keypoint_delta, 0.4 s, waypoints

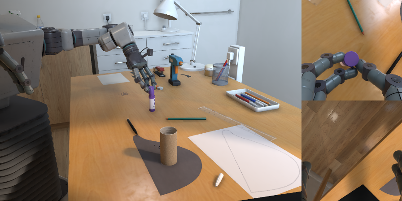R -314 157 446, 0 100 0, 47 0 88, 126, tips 0 -75 146, 12 74 147, -12 74 147. L -20 297 904, 39 83 -39, -48 -18 -86, 4, tips 0 13 145, 12 -18 146, -12 2 140. Camera 390, -1 36 93, 100 3 0

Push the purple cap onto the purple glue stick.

R500500500 L501499499503501505499500497t500481492i500528486m500499500
